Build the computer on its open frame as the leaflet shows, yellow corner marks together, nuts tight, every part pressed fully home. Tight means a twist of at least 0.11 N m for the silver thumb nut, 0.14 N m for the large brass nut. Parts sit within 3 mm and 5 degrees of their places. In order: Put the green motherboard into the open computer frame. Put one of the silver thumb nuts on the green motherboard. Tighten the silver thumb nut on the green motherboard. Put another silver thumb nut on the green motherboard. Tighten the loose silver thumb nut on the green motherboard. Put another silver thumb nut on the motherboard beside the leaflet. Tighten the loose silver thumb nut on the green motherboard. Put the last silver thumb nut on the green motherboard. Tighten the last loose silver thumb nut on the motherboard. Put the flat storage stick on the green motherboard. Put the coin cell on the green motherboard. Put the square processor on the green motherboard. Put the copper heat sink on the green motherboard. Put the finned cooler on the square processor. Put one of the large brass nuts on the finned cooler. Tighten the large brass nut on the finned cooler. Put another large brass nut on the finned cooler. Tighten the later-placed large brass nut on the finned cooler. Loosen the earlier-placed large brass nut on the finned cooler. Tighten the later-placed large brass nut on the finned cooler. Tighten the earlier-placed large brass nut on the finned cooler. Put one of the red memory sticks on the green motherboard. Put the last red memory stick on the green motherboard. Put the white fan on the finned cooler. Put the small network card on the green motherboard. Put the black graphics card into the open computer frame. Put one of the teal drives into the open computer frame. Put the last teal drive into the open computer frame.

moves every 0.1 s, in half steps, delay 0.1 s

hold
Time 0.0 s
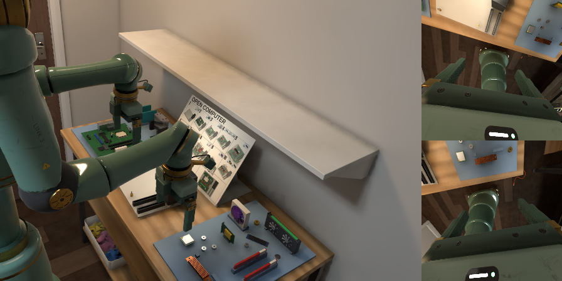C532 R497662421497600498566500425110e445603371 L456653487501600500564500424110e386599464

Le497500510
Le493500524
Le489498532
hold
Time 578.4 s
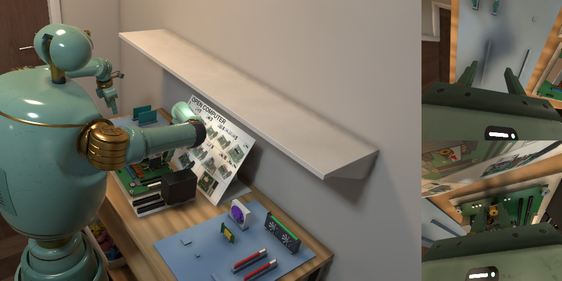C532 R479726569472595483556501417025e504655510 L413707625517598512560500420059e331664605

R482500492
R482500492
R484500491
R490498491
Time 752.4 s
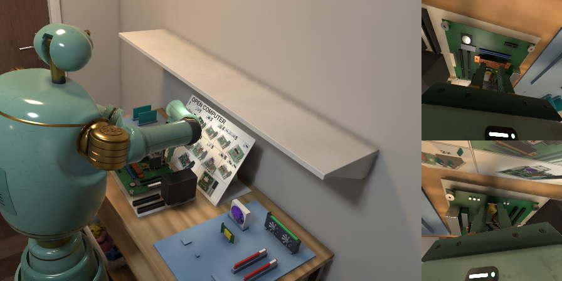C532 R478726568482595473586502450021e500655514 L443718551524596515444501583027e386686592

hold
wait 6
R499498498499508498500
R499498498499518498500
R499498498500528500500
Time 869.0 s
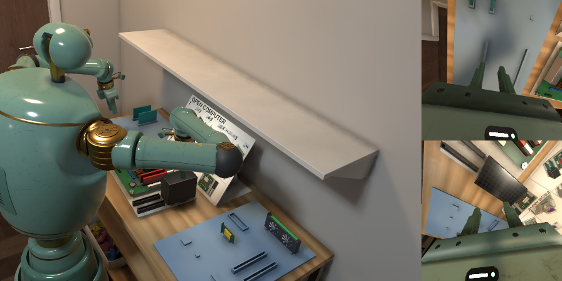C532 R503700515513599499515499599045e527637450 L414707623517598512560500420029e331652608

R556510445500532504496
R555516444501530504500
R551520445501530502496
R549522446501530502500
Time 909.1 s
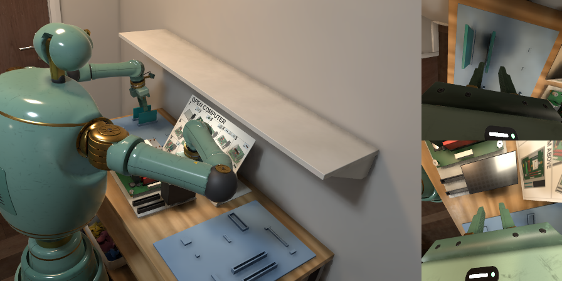C532 R505703508493599511581499558032e522642429 L445715652519597513560499420032e371658610

R537508453511500506500 L515500516
R537508453511500506500
R538506455511500506505
R541506456509500507500 L500500500502500499500
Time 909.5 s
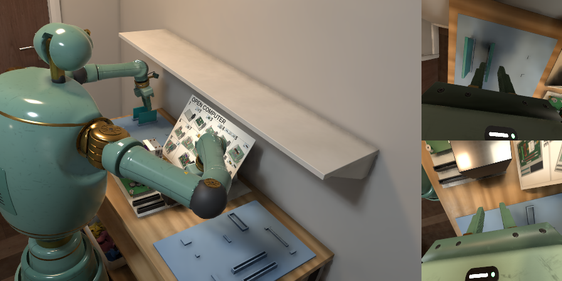C532 R514705498488598519581499558034e515641414 L449716655519597513559499420028e377658609

R541504458509500505500
R532504466508500503500
R521502477505500502500
R511500489
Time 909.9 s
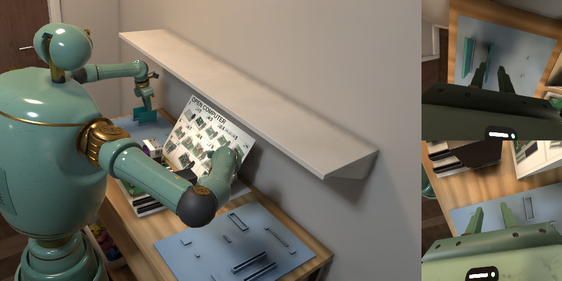C532 R522706489484595525581498558039e509640406 L449716655520597514559500420028e377658609

hold
hold
hold
hold
L498502501498500501503
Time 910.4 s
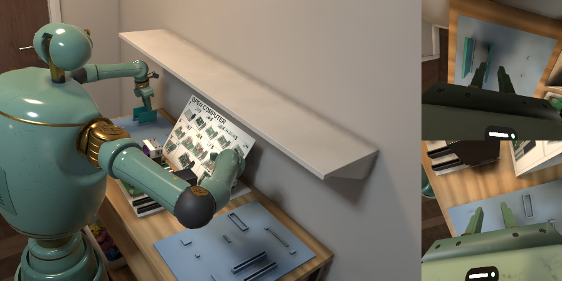C532 R524706488483595526581498558039e508639405 L449716655520597514559500420028e377658609

L499506503497500503497
L499508503496500506500
R499500498 L499512503496498506493
L497514503494498507500
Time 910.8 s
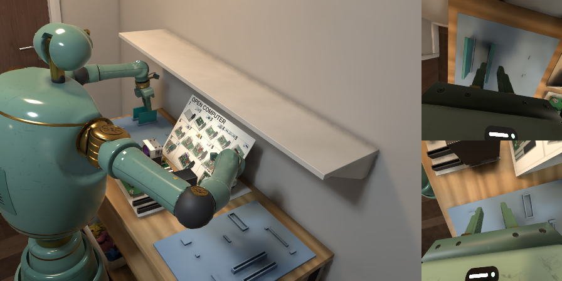C532 R524706488484595526581498558039e508639405 L449717656517598512560499420025e380658608

L495512504494498507500
L496512501498500505500
L497514499499500503500
L499516498
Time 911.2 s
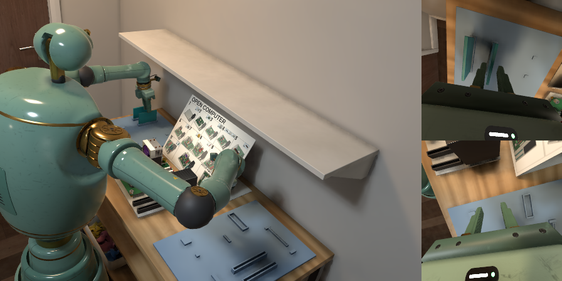C532 R524707488483595526581498558039e508639405 L448720656513599508560499420024e386658606

L502514499500500500503
L500512500
L500508500502500499495
hold
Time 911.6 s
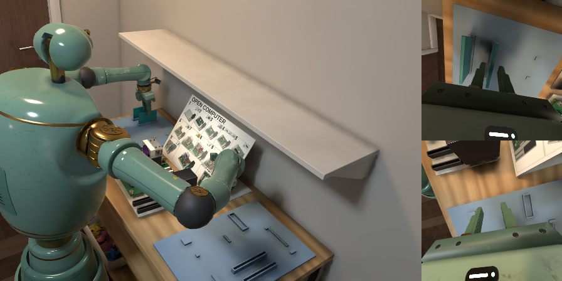C532 R524707488483595526581498558039e508639405 L448723656512599508560499420027e388659605

L497500499500500500500
hold
hold
hold
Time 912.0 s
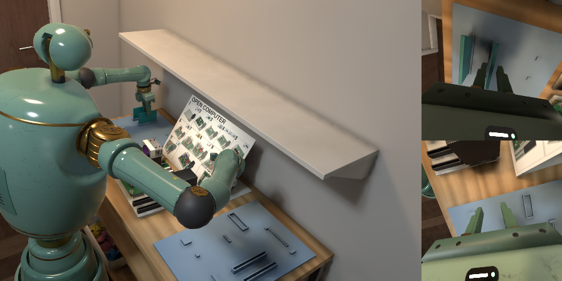C532 R524707488483595526581498558039e508639405 L448724656513599508560499420022e387659605

hold
hold
L501498502500500500496
L503500503500500500491
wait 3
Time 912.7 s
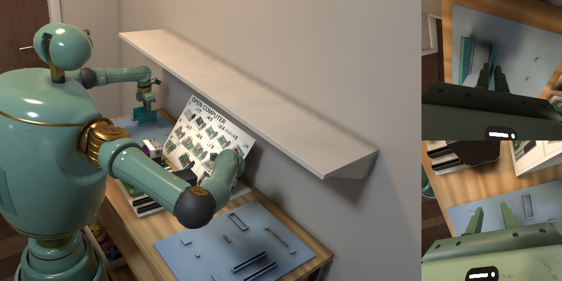C532 R524707488483595526581498558039e508639405 L449724657513599508560499420013e389659605

L497498499500500500496
hold
L500500500
hold
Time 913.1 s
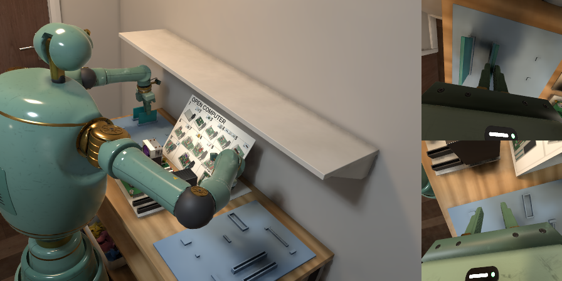C532 R524707488483595526581498558039e508639405 L449724657513599508560499420009e388659605

L500498500500500500491
hold
hold
hold
hold
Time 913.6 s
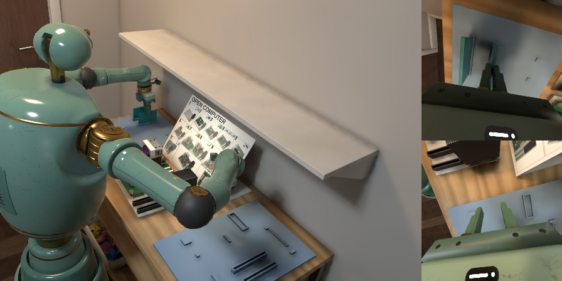C532 R524707488483595526581498558039e508639405 L449724657512599508560499420006e389659604

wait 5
L499476498
L498458494
L488462470
L478476444
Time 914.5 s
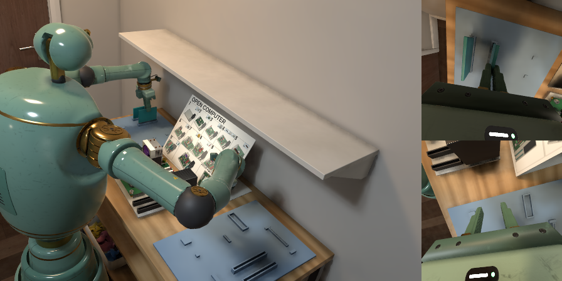C532 R524707488483595526581498558039e508639405 L449719655512599509560499420006e386658606

L471480428
L469478418e421498518
L468478414
L469480416
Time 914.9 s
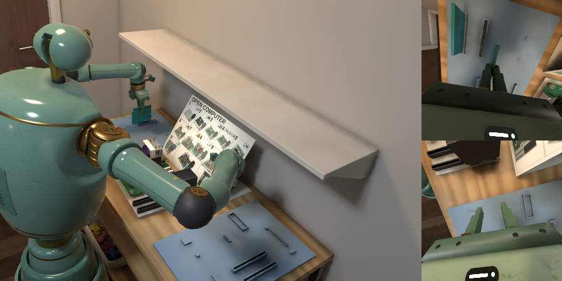C532 R524707487483595526581498558039e508640405 L443714639513599510560500420006e368659611

L469480416
L469482416
L480474422
L497464428498502501500
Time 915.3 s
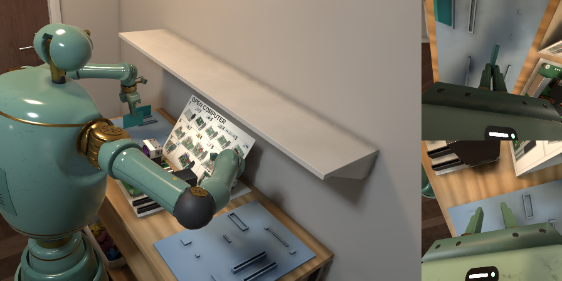C532 R524706488483595526581498558039e508640405 L436709621513599509560499420006e356657612

L510458434498504501500
L513454435498504501500
L513452435498504501500
L515452436
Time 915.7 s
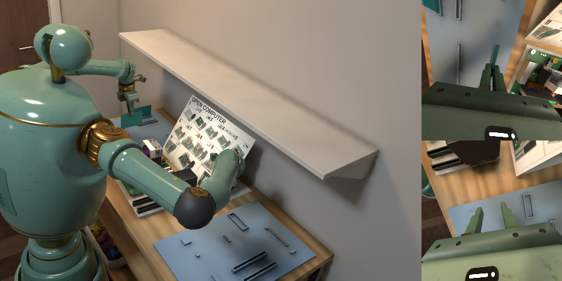C532 R524707488483595526581498558039e508640405 L438700607513599509558499419006e357652613

L517454435499504503500
L517452435
L517452435500504500500
L515454436500504500500
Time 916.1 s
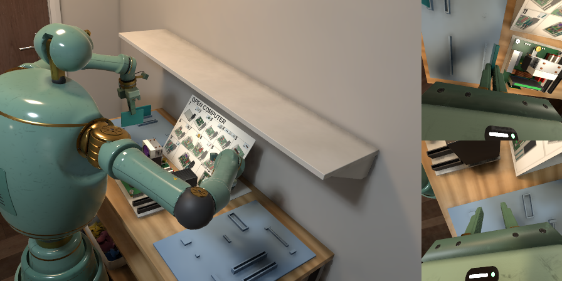C532 R524707488483595526581498558039e508640405 L441690593512599508557500418006e364645613

L523466433
L533486431
L539496431
L541500430e569494479
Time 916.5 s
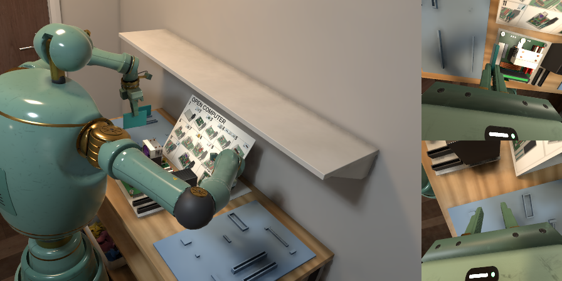C532 R524707487484595526581498558039e508640405 L447685578512599508555500417006e375637612

L541500430
L541500430
L541500430
L540500428
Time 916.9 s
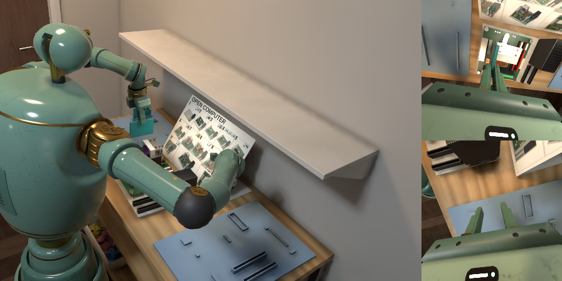C532 R524707488484595526581498558039e508640405 L457685563512599508555500417006e390635607

L541498430e564498461
L541500430
L541500430
L539498431
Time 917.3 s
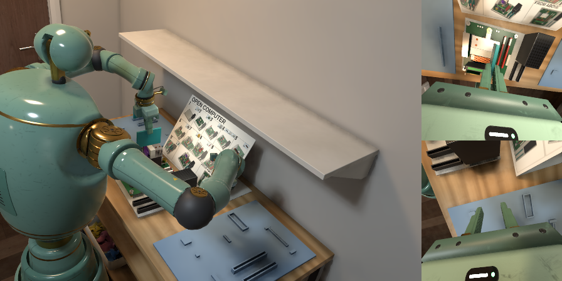C532 R524707487483595526581498558039e508640405 L466685547512599508556500417006e405633598

L527508427
L508522422e542512455
L496530420
L492532421
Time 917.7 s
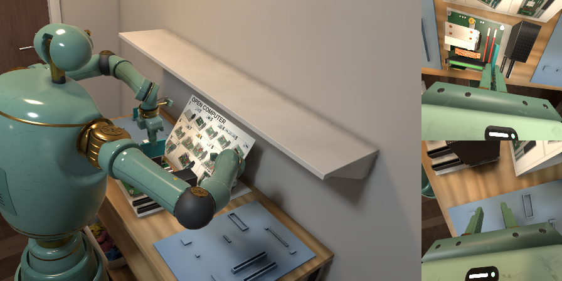C532 R524706488483595526581498558039e508640405 L471689530512599508555500417006e416633587

L490534420
L488534421
L491542439e525530460
L496558467
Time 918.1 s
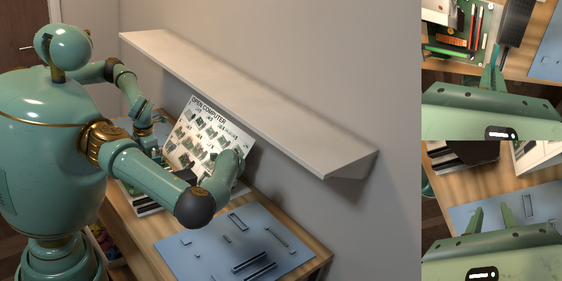C532 R524707487483595526581498558039e508640405 L469697513512599508555500417006e425635576

L500568485
L501568491
L500556494
L499538496
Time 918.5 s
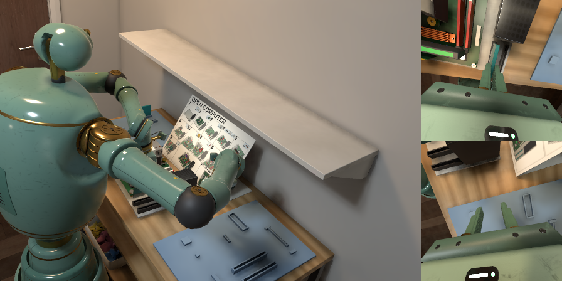C532 R524707488483595526581498558039e508639405 L469711510512599508555500417006e427645572

L497520499
hold
hold
hold
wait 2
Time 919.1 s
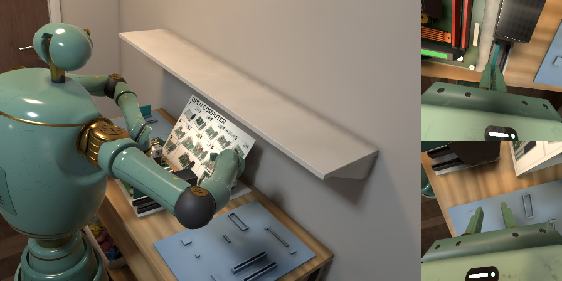C532 R524707487483595526581498558039e508639405 L469715510512599508555500417006e426649571

hold
L500504500e500512500
L500508500
L500508500
L500506500
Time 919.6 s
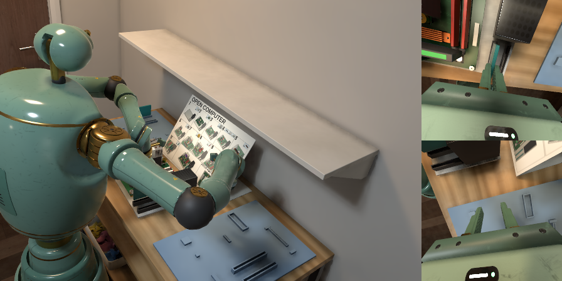C532 R524707487483595526581498558039e508640405 L469716510512599508555500417006e426651571

L500508500
L501508502
hold
hold
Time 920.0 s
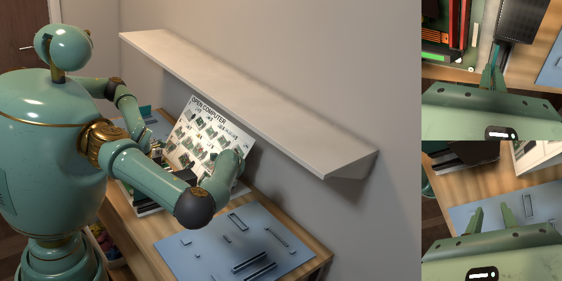C532 R524707487483595526581498558039e508640405 L469718510512599508555500417006e426652571

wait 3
L498502501
hold
L500504500
L501504502
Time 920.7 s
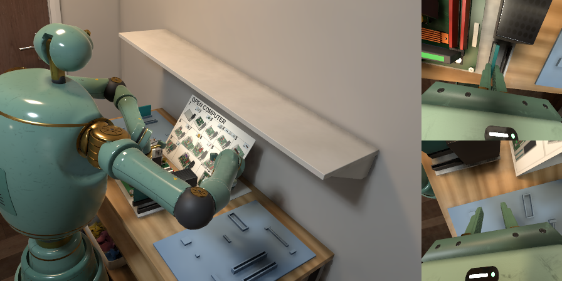C532 R524707487483595526581498558039e508640405 L469718510512599508555500417006e426652571

L500504500
L500504500
L497504499
L497504499
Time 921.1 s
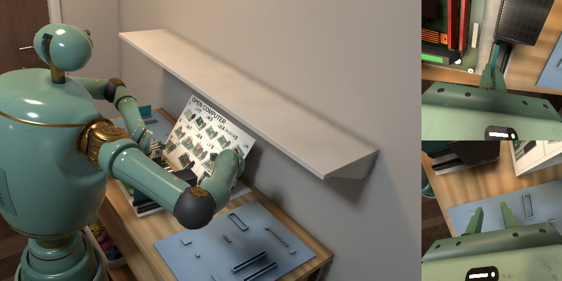C532 R524707487483595526581498558039e508640405 L469720510512599508555500417006e426653571

hold
hold
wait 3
L499502498
L497504499
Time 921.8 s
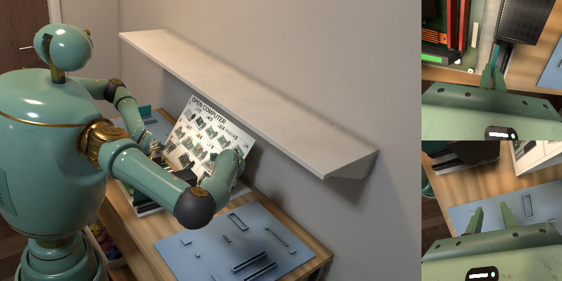C532 R524707487483595526581498558039e508640405 L469720510512599508555500417006e426653571

L498504501
L498504501
L498504501
L498504501
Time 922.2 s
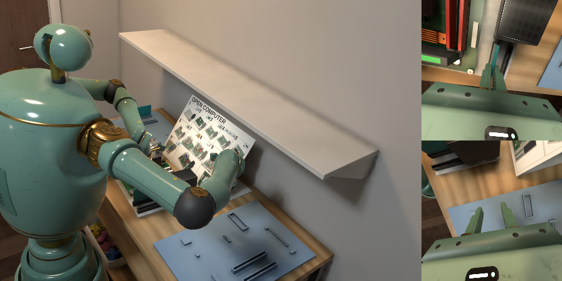C532 R524707487483595526581498558039e508640405 L469722510513599508555500417006e426654571

L498506501
L499506498
L499504498
L497504499
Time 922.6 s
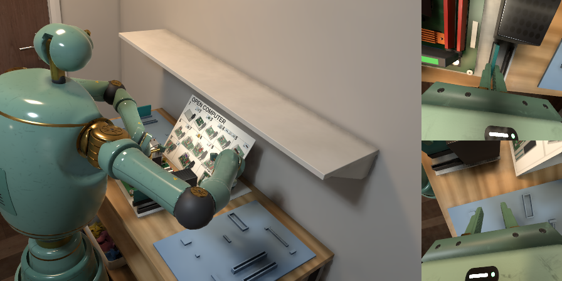C532 R524707487483595526581498558039e508640405 L469723510512599508555500417006e426655571

L498502501
hold
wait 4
L500502500
L499504498
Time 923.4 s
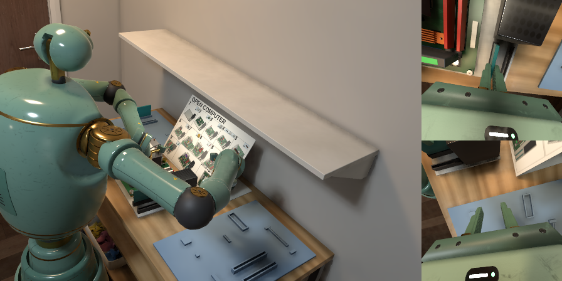C532 R524707487483595526581498558039e508640405 L469723510513599508555500417006e426655571

hold
L498506501
L498508501
L497510499
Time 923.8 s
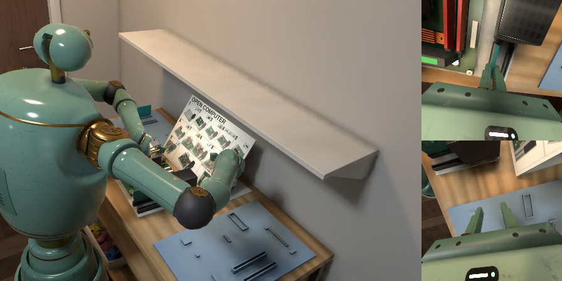C532 R524706487484595526581498558039e508640405 L469723510513599508555500417006e426655571

hold
hold
L497512499
R500498500
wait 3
L497514499
hold
L497516499
hold
L497518499
hold
hold
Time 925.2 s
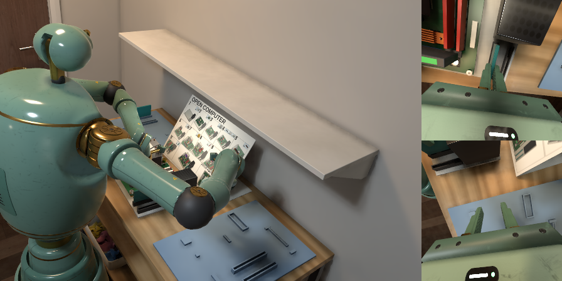C532 R524706487484595526581498558039e508640405 L469723510513599508555500417006e426656571

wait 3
L498514501
L498512501
L498508501
L498506501
L498504501
L498502501
L499500498
L499498498
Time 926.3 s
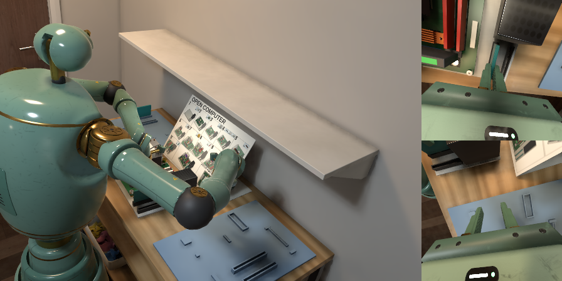C532 R524706487483595526581498558039e508640405 L469724510513599508555499417006e426656571

hold
L497498499
hold
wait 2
L497498499498500501516
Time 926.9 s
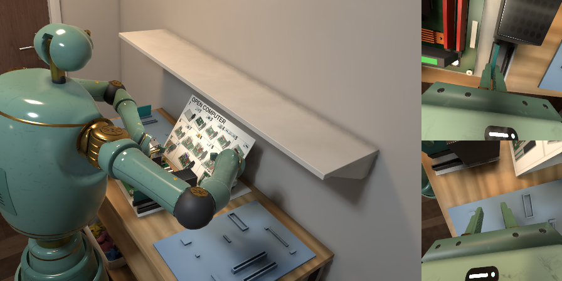C532 R524706487483595526581498558039e508640405 L469723510513599508555500417006e426655571

hold
L498500501
hold
hold
L500500500
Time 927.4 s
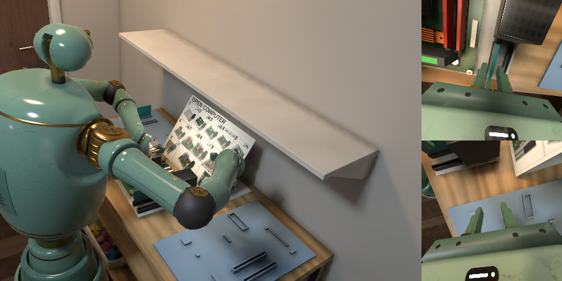C532 R524706487483595526581498558039e508640405 L469723510513599507555499417022e425655571

hold
hold
L499466498
L500432500
L504420516e500450515
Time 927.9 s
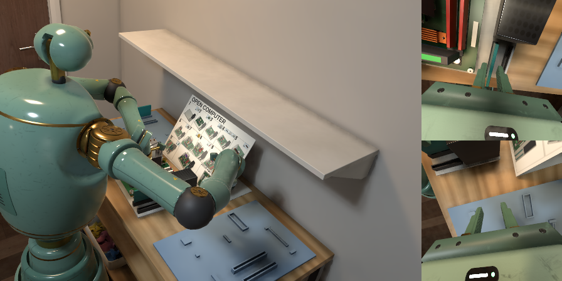C532 R524706488483595526581498558039e508640405 L469718510513599507555499417022e426653571

L508422531
L509422539
L506424543
L504438548502500499500
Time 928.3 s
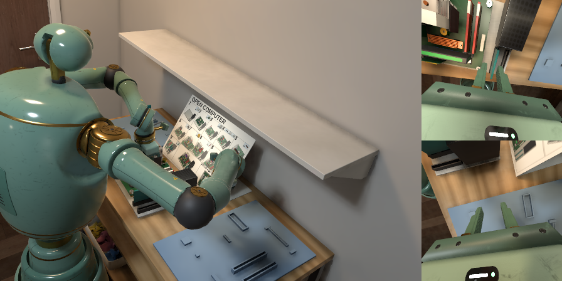C532 R524706488483595526581498558039e508640405 L471701517513599507555499417022e424642576

L503456555e477478533
L502464559
L501464562
L500462560502498499500
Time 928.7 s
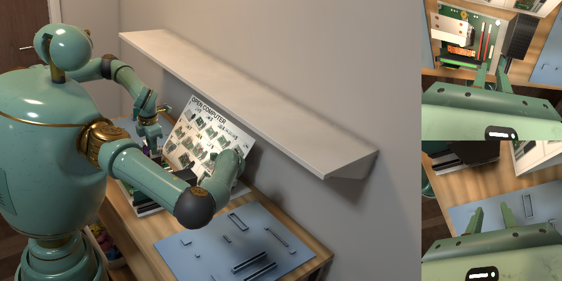C532 R524706488483595526581498558039e508640405 L471691529513599507555499417022e419635584

L496462560
L479478571502498499500
L461492580502498499500e439506557
L450500585502498499500
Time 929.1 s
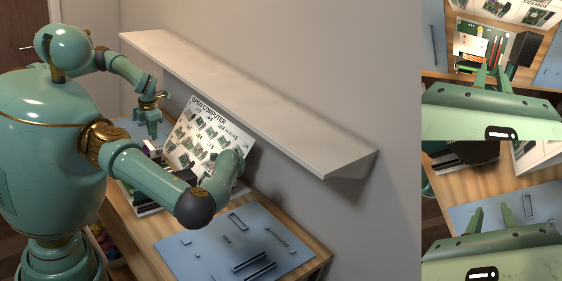C532 R524706487483595526581498558039e508640405 L468685544514599509556499417022e410631593

L448500585504498499500
L450500585e421514551
L452498586502498499500
L450500586501498497500
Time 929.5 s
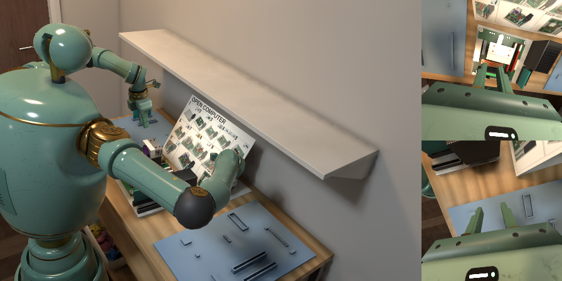C532 R524707487483595526581498558039e508640405 L457685563515598510557499418022e394634605

L448500585501498497500
L449502583502498499500
L453506583502498499500e421522518
L464524583504498499500
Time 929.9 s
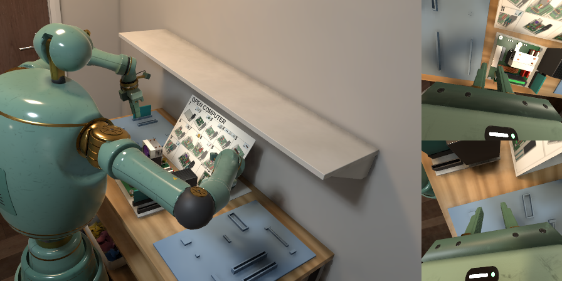C532 R524706487483595526581498558039e508640405 L446685581518598511558499419022e374637612

L474544579
L479550577502498499500
L481552576
L482554578503498497500
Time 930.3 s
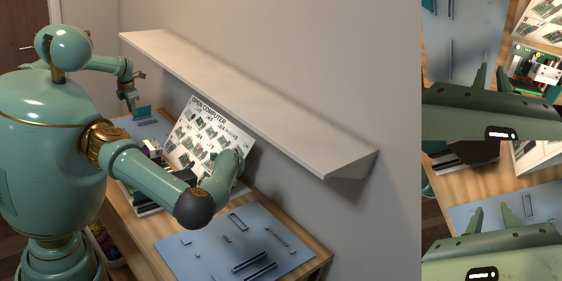C532 R524706487484595526581498558039e508640405 L441694599518598512559499419022e360645614

L482554580
L483552582
L484548584503498497500
L490536584
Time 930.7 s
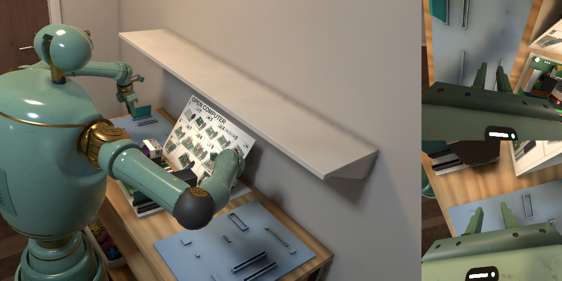C532 R524706488484595526581498558039e508640405 L437706617519597513560499420022e352653613

L495520584
L498512582
L499512584
L500514586
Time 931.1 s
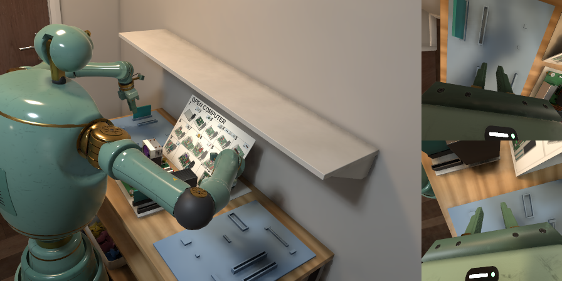C532 R524706487484595526581498558039e508640405 L435711636520597514560499420022e352657612

L502514587
L501514588
L503512583
L515510576
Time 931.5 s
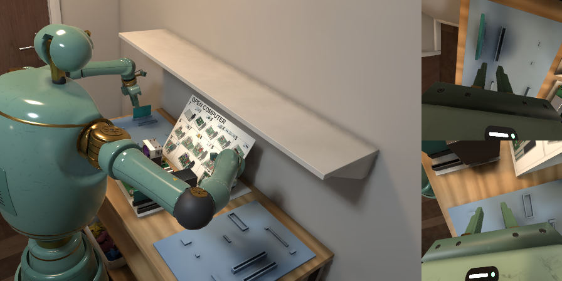C532 R524706488484595526581498558039e508640405 L435714655520597514560499420022e359658612

L530506570
R500500500501500502500 L533504556
L520500529
hold
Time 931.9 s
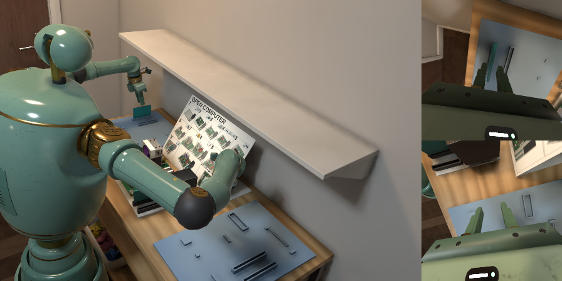C532 R524707488483595526581499558039e508640405 L439716669520597513560498420022e377657610

hold
hold
hold
hold
